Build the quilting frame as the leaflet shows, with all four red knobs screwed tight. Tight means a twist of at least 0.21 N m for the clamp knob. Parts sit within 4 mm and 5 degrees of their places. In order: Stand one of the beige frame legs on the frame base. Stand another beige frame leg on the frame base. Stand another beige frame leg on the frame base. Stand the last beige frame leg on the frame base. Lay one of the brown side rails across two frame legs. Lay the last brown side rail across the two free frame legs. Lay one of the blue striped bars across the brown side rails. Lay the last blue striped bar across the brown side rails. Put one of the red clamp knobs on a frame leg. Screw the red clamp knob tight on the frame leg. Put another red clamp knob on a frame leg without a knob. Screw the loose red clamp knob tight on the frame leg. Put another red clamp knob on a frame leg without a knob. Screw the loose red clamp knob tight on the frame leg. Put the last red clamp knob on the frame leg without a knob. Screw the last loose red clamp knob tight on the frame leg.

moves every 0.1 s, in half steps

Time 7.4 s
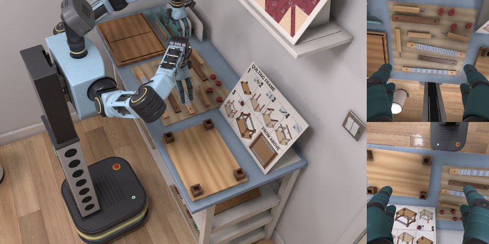C550 R502781532500600500450500586112t519434631i519566631m481566631r481434631e477727459 L500774621500600500550500413112t519566631i519434631m481434631r481566631e431746640

R496498500 L496500500
B501497495
B504488483
R500500498 L498498498 B508477467
B511465452
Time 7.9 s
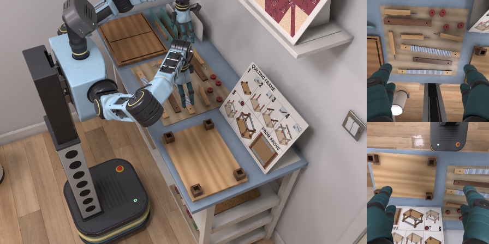C550 R505780522500600500455500589112t519434631i519566631m481566631r481434631e476727452 L508774611500600499544499410112t519566631i519434631m481434631r481566631e439746635

B514456439
B515450431
B516448427
B515449429
B514454434
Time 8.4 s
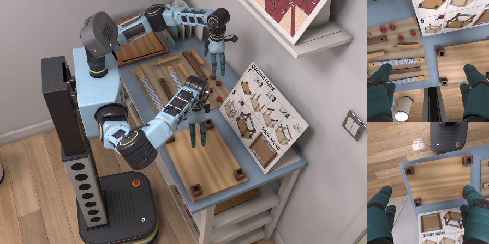C550 R516781478500600500476499597112t519434631i519566631m481566631r481434631e471727416 L539774564500600500524500403112t519566631i519434631m481434631r481566631e478745603

B512461444
B510470457
B506481474
hold
hold
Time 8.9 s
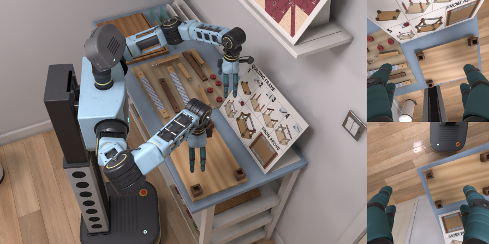C550 R517781452500600501489499599112t519434631i519566631m481566631r481434631e464726397 L551774534500600501510501401112t519566631i519434631m481434631r481566631e495746582

hold
hold
R501502494
hold
hold
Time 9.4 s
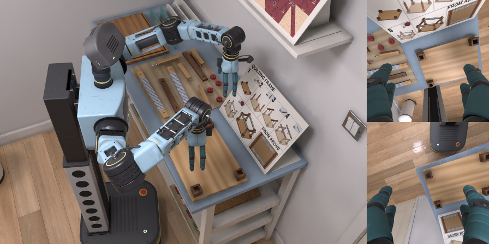C550 R517781453500600501489499599112t519434631i519566631m481566631r481434631e464727398 L550774535500600500511500401112t519566631i519434631m481434631r481566631e495746582

hold
hold
hold
hold
L495500532500474500500t500498500i500502500m500502500r500497500e489488525
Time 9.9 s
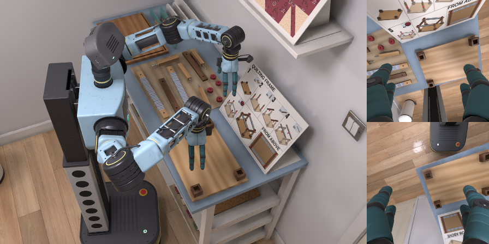C550 R516781453500600500489500599112t519434631i519566631m481566631r481434631e464727398 L550774536500600500511500401112t519566631i519434631m481434631r481566631e495746582

L492500570500446502500t500488500i500512500m500512500r500488500e476476552
L486504613498414504500t500488500i500512500m500512500r500488500e462482586
L481510641498394504500t500489500i500511500m500511500r500489500e457494600
L473520654496386504500t500489500i500511500m500511500r500489500
L469528658498384504500t500489500i500511500m500511500r500489500
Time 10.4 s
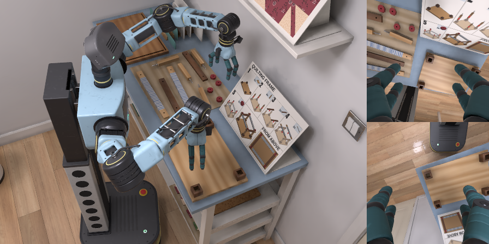C550 R516781454500600500489500599112t519434631i519566631m481566631r481434631e464727398 L547776560499600498570499428084t519549631i519449631m481449631r481550631e488743599

L461536657496388504500t500489500i500511500m500511500r500489500
L455544654498390504500t500489500i500511500m500511500r500489500
L447550649496394504500t500489500i500511500m500511500r500489500
L442554645498398504500t500489500i500511500m500511500r500489500
L436558642496400502500t500495500i500510500m500510500r500495500
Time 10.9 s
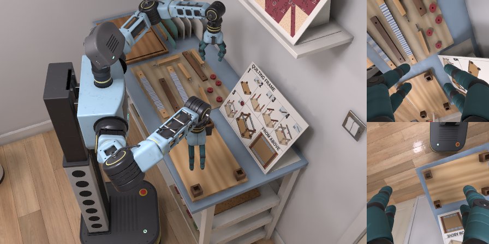C550 R516781454500600500489500599112t519434631i519566631m481566631r481434631e464727398 L538786592501600494600499499051t519532631i519465632m481465632r481535631e470750621

L431562637498402502500t500496500i500505500m500505500r500495500
L425566631498402500500t500496499i500504499m500504499r500495499
L422570624498404500500t500489498i500513497m500513497r500485497
L417574620498406500500t500499500i500501500m500501500r500498500
L413576615498408500500t500503500
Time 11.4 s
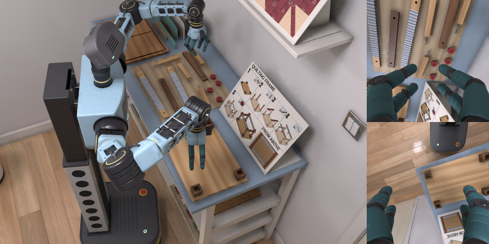C550 R516781454500600500489500599112t519434631i519566631m481566631r481434631e464727398 L522801619506600493576500565036t519526631i519474630m481474630r481526630e447760634

L409578611498408498500i500495501m500495501r500505501
L406580604498408498500
L403582600498408498500
L401584596498410498500
L402584590500412498500e403528483
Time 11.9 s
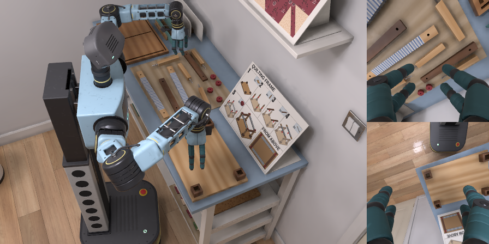C550 R516781454500600500489500599112t519434631i519566631m481566631r481434631e464726398 L503819641511599497519501598044t519530631i519470631m481470631r481530631e422768635

L403582582502414498500e408528478
L408580572502418498500
L415576563502424498500
L426566552502434498500
L439552540502446498500
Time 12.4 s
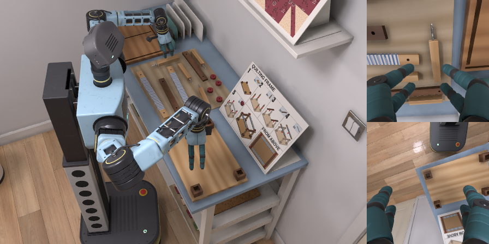C550 R516781454500600500489500599112t519434631i519566631m481566631r481434631e464726398 L486834655512599504468500595044t519530631i519470631m481470631r481530631e406772631

L461532524500466498500
hold
hold
hold
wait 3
L498496498
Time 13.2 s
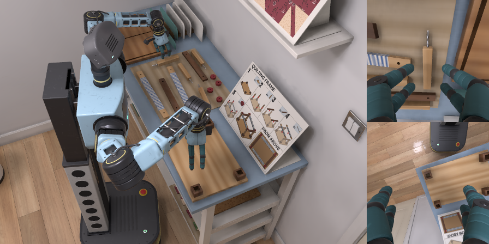C550 R516781454500600500489500599112t519434631i519566631m481566631r481434631e464726398 L481838658512599506454500589044t519530631i519470631m481470631r481530631e403772629

hold
L496496496
hold
hold
L498498500
hold
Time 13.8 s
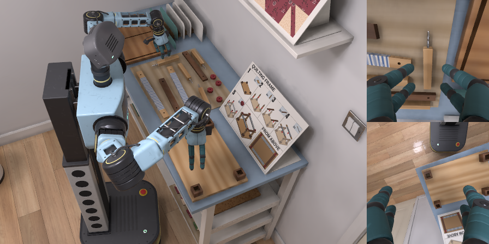C550 R516781454500600500489500599112t519434631i519566631m481566631r481434631e464726398 L481838658512599506454500589044t519530631i519470631m481470631r481530631e403772629

L498508500t500496500i500505500m500505500r500495500
L498528498
L498550498502500500500t500496500i500505500m500505500r500495500
L500566498t500496500i500504500m500504500r500496500e511502505
L498568498t500493499i500512497m500512497r500488497e513506505
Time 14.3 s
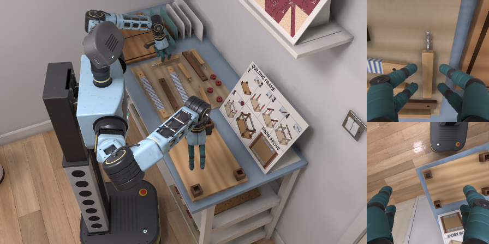C550 R516781454500600500489500599112t519434631i519566631m481566631r481434631e464726398 L481847658512599507454500589033t519525631i519476631m481476631r481524631e404772630

L498560498t500498500i500501500m500501500r500498500
L498542498t500492498i500513496m500513496r500487496
Lt500501501i500496501m500496501r500504501
Lt500502501
Li500493502m500493502r500507502
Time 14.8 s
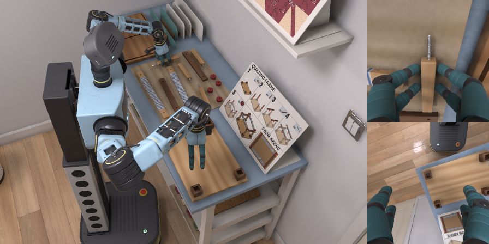C550 R516781454500600500489500599112t519434631i519566631m481566631r481434631e464726398 L481854658512599507454500589027t519522631i519479631m481479631r481521631e407773631

Lt500496500i500498501m500498501r500502501
Lt500495500i500499500
Lt500495500
Lt500495500
Lt500495500
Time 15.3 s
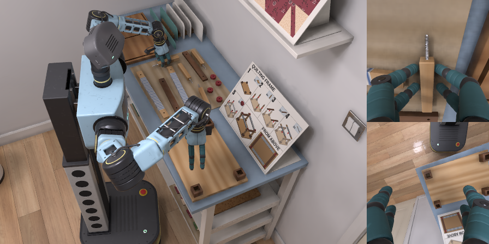C550 R516781454500600500489500599112t519434631i519566631m481566631r481434631e464726398 L481854658512599507454500589023t519516631i519477631m481478631r481523631e407773631

Lt500495500
Lt500495500
Lt500495500
Lt500489495i500519494m500519493r500481493
Lt500479487i500537482m500537481r500464481
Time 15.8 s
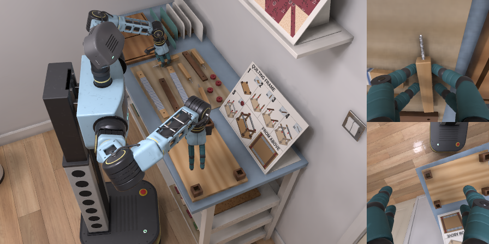C550 R516781454500600500489500599112t519434631i519566631m481566631r481434631e464726398 L481854658512599507454500589017t519511631i519478631m481482630r481516629e407773631

Lt500471479i500547468m500546468r500455469
Lm500541471r500461473
L498496498m500541471
Lt500472482r500463474
L498494498
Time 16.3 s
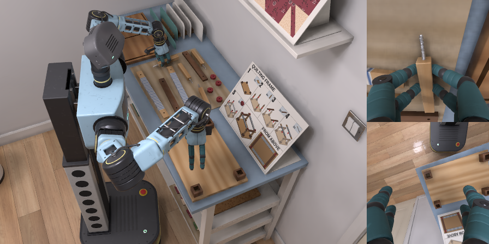C550 R516781454500600500489500599112t519434631i519566631m481566631r481434631e464726398 L481854658512599507454500589015t519511629i519480630m481483630r481514629e407773631

L498492500
L498476500
L498452498
L498430498
L498418498
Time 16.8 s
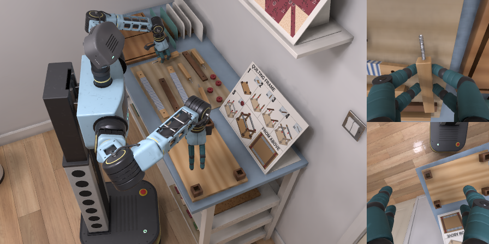C550 R516781454500600500489500599112t519434631i519566631m481566631r481434631e464726398 L481845658512599507454500589015t519511629i519480630m481483630r481514629e405772630

L498430498e489502495
L498456498e496506498
L500480498
hold
hold
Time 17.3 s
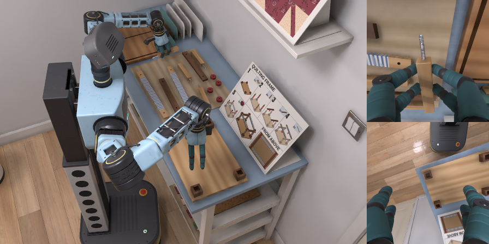C550 R516781454500600500489500599112t519434631i519566631m481566631r481434631e464726398 L481838658512599507454500589015t519511629i519480630m481483630r481514629e403773629

hold
L509484475490492515500
L524468450481482530500
L543454416469470547500
L556448393462464556500
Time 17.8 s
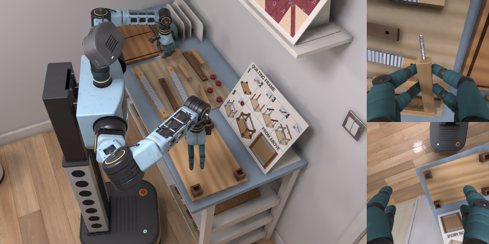C550 R516781454500600500489500599112t519434631i519566631m481566631r481434631e464726398 L485834649495600495444501583015t519511629i519480630m481483630r481514629e412771633

L564448374457462558500
L565450364458462554500
L566456358459464546500
L566464356459464540500
L566470354460466534500
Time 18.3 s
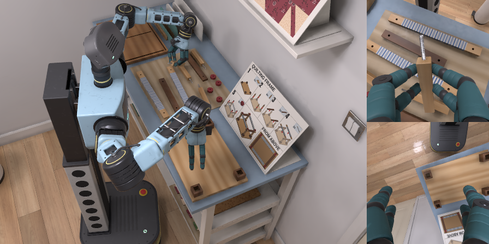C550 R516781454500600500489500599112t519434631i519566631m481566631r481434631e464726398 L497825623468588465426500567015t519511629i519480630m481483630r481514629e439767635

Re500500500 L566474352461468528500e591492482
L566478352463468524500
L566480352466468520500
L564482354466468518500
L564484352466470516500
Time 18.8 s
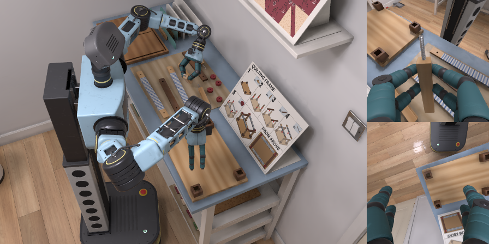C550 R516781454500600500489500599112t519434631i519566631m481566631r481434631e464726398 L513820589465567435412500547015t519511629i519480630m481483630r481514629e456766631

L564488352468470513500
L564490352469470511500
L564492352471470509500i500545467
L564492352471470509500
L564494352471468507500t499473483
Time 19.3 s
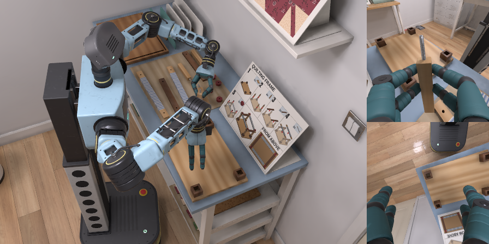C550 R516781454500600500489500599112t519434631i519566631m481566631r481434631e464726398 L527818558475549417404499529015t519511629i519480630m481483630r481514629e468770625

L562496352473468505500e553526459
L562498352474468503500e549528457
L562498352476468501500e552528451
L563500350478466502500e552528445
L562500352478466500500e555518438
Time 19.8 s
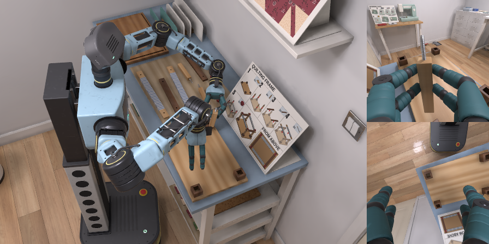C550 R516781454500600500489500599112t519434631i519566631m481566631r481434631e464726398 L540817530491535407400500510015t519511629i519480630m481483630r481514629e480776615

L562502352478464500500e560504428
L562506352480464498500e559506418
L562510354484462498500e549520417
L560510358486460496500e542542412
L557512363488460497500
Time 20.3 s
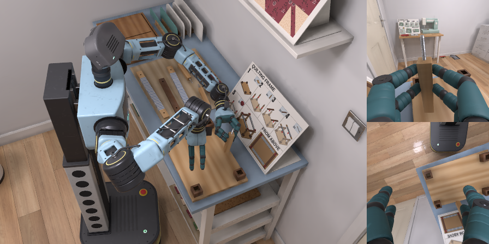C550 R516781453500600500489500599112t519434631i519566631m481566631r481434631e464726398 L556818496517521404401500483015t518511629i519480630m481483630r481514629e491779598

L552512373488458497500
L544512390490462497500
L534510413492466497500
L520506446496476498500
L509504475
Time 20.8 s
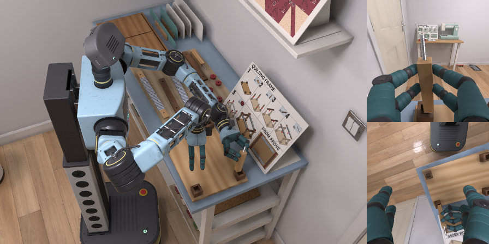C550 R516781453500600500489500599112t519434631i519566631m481566631r481434631e464726398 L565821476538515409408500462015t518511629i519480630m481483630r481514629e494790582

hold
hold
hold
hold
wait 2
L496498504
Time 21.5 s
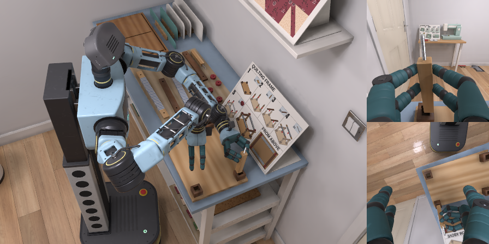C550 R516781453500600500489500599112t519434631i519566631m481566631r481434631e464726398 L565821476539515409408500460015t518511629i519480630m481483630r481514629e494791581

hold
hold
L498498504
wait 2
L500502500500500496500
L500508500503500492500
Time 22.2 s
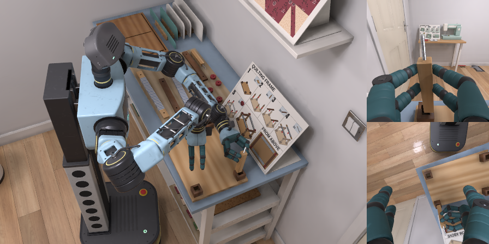C550 R516781453500600500489500599112t519434631i519566631m481566631r481434631e464726398 L565821476540515409408500460015t518511629i519480630m481483630r481514629e494792581

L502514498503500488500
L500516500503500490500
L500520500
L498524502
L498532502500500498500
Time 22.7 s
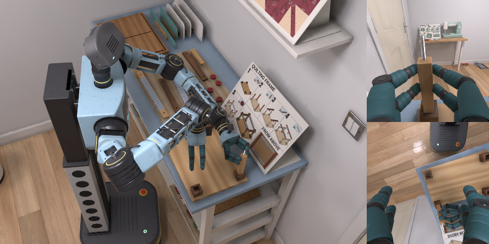C550 R516781453500600500489500599112t519434631i519566631m481566631r481434631e464726398 L565825476540514410408506460015t518511630i519480630m481483630r481514629e493795579

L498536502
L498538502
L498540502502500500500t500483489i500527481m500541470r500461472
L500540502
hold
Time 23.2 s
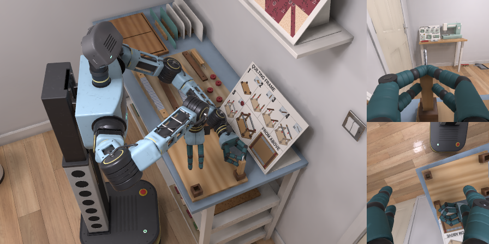C550 R515780454500600500489500599112t519434631i519566631m481566631r481434631e464726398 L565827476540512409408507461000t519502626i519494625m481483630r481514629e492798577

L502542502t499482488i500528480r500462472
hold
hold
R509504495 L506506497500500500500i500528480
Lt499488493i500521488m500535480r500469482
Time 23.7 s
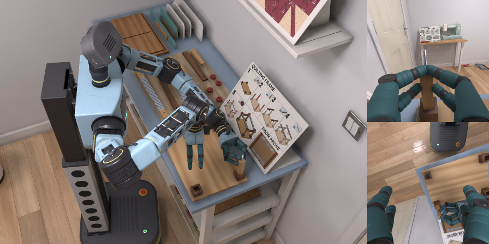C550 R515780454500600500489500599112t519434631i519566631m481566631r481434631e464726398 L565827476540511409409508460000t519502626i519493625m481483630r481514629e492798577

Lt499502501i500505499m500517494r500486495
L504506496502500502500t499512505i500493505m500503501r500500502
Lt499513505i500492505m500501501r500501502
Lt499513504i500490505r500500502
Lt499524502i500477503m500488500r500512500
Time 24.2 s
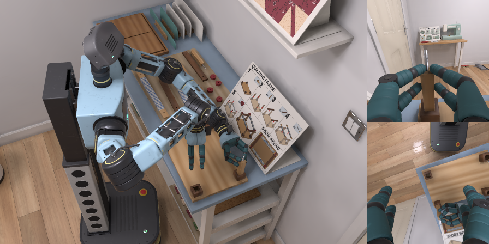C550 R516781454500600500489500599112t519434631i519566631m481566631r481434631e464727398 L566827476540511409408507461005t519510629i519489629m481483631r481518631e492798577

L498506500t499525500i500474501m500484499r500516499
Lt500514500i500474500m500484499r500513499
Lt500502500i500488500m500493500r500505500
Li500501500m500499500
Lt500497500i500506500m500503500r500499500
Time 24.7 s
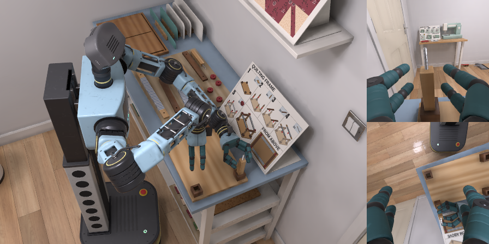C550 R516781453500600500489500599112t519434631i519566631m481566631r481434631e464727398 L566828476540511409408507461052t518532631i519463631m481467631r481531631e492798577

Li500506500
Li500504500m500502500
L495494510
L489488523
L482474540
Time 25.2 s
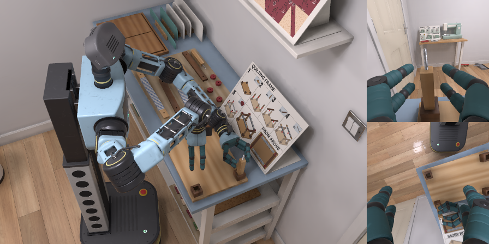C550 R516781453500600500489500599112t519434631i519566631m481566631r481434631e464727398 L565827477540512409408507460045t518531631i519469631m481470631r481530631e491798579

L474458553
L474434553
L479412542
L487400527
L493400513
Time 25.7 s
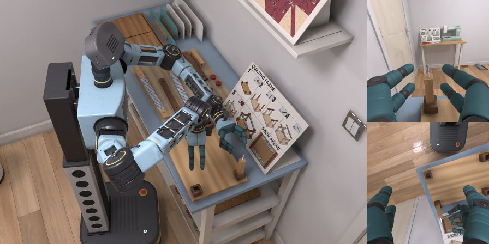C550 R516781453500600500489500599112t519434631i519566631m481566631r481434631e464727398 L561814486541512409409507460045t518531631i519470631m481470631r481530631e491790593

L496424504
L496454500
L498482502
hold
hold
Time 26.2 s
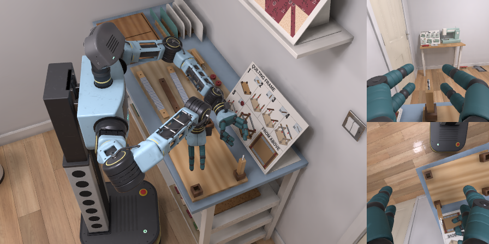C550 R516781453500600500489500599112t519434631i519566631m481566631r481434631e464727398 L561804487540512409408507460045t518531631i519470631m481470631r481530631e492782596

hold
B500501498
B497505488
B492512471
B487520454
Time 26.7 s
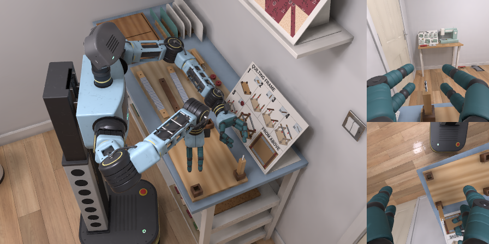C550 R514781451499600500493500600112t519434631i519566631m481566631r481434631e458727398 L559804483537512408407507464045t518531631i519470631m481470631r481530631e494782595

B485525443
B485525441
B486521449
B490515464
B496507483
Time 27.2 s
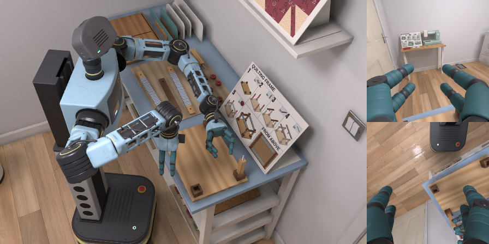C550 R493781447500600500511500599112t519434631i519566631m481566631r481434631e430727404 L544804470519511403402507481045t518531631i519470631m481470631r481530631e501782591

hold
hold
hold
hold
hold
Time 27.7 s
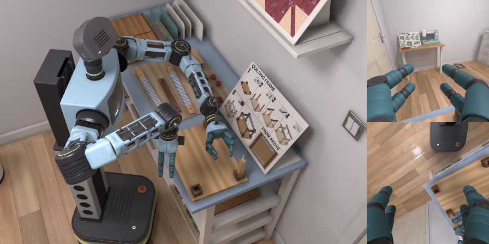C550 R493781446500600500512500599112t519434631i519566631m481566631r481434631e429727404 L544804469519512402402507482045t518531631i519470631m481470631r481530631e501782591

hold
hold
hold
hold
hold
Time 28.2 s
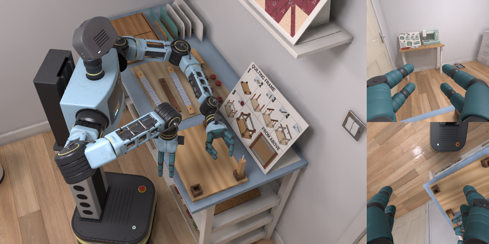C550 R493781446500600500512500599112t519434631i519566631m481566631r481434631e429727404 L544804469519512402402507482045t518531631i519470631m481470631r481530631e501782590

L479498528502528500500
L462498556506556501500
L444498592512588499500
L433504617520608498500
L431512637527618493500
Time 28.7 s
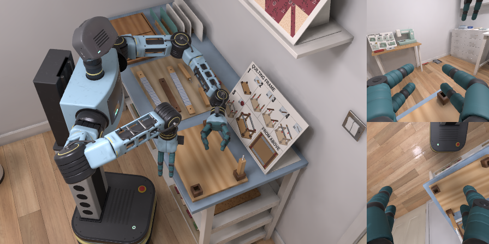C550 R493781447500600500512500599112t519434631i519566631m481566631r481434631e429727404 L536804481479516404403508522045t518530631i519470631m481470631r481530631e502772592

L434518648532620487500
L441524653534618482500
L449526653533614473500
L459528654530608467500
L465532655526604461500
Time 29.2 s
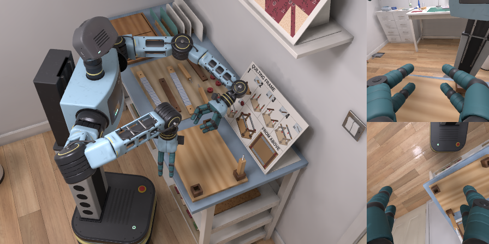C550 R493781446500600500512500599112t519434631i519566631m481566631r481434631e429727404 L523810512422542453451507587045t518530631i519470631m481470631r481530631e504766580

L475534658521600454500
L483538659514598449500
L493540660506596444500
L499542661498594441500
L506542662489592438500
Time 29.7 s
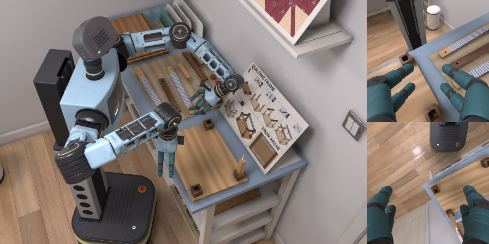C550 R493781446500600500512500599112t519434631i519566631m481566631r481434631e429727404 L520820546432573510519504598045t518530631i519470631m481470631r481530631e502755589

L513544660480590440500
L517546657470588440500e425484655
L520546651462584444500e401520670
L523544641457580449500e383546664
L526542632455574455500
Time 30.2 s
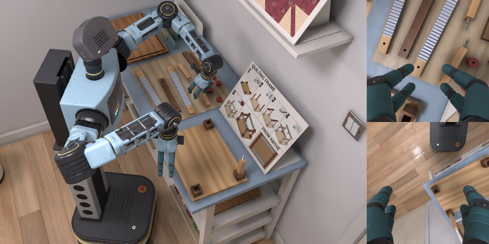C550 R493781447500600501512499599112t519434631i519566631m481566631r481434631e429727404 L524829576475595520569503572045t518530631i519470631m481470631r481530631e486753621

L525540617456566463500
L523536603457556469500
L519530583462546476500
L517524564468536482500
L512514540479524490500
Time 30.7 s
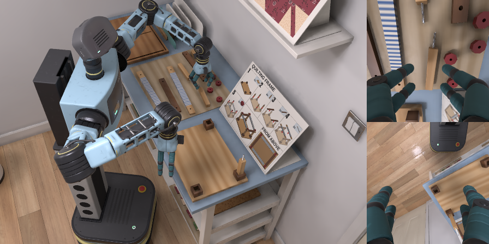C550 R493781447500600500512500599112t519434631i519566631m481566631r481434631e430727404 L531837599502600491594501533045t518530631i519470631m481470631r481530631e464764639

L504506519490512495500
hold
L498498500
hold
hold
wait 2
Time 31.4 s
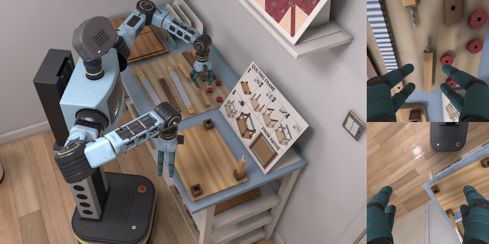C550 R493781447500600500512500599112t519434631i519566631m481566631r481434631e430727404 L532838601504599487596500528045t518530631i519470631m481470631r481530631e462765640

L498498498
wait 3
L498516498t500495500i500505500m500505500r500495500
L496532496
L496544496t500495500i500505500r500495500
L496546496t500495500i500505500m500505500r500495500
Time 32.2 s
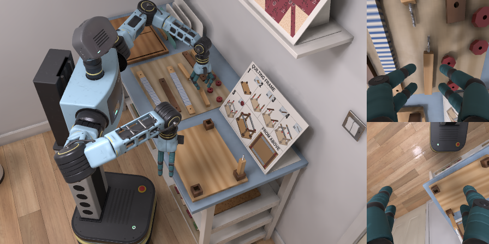C550 R493781447500600500512500599112t519434631i519566631m481566631r481434631e430727404 L531843601503599487596500528036t518526631i519474631m481474631r481526631e463765639

L496542498t500496499i500505499m500505499r500494499
L496538498t500486496i500521493m500521493r500479493
L496532500t500495499i500508498m500508498r500492498
L498530500t500487496i500519493m500519493r500481493
L498526500t500506502i500491503m500491503r500509503
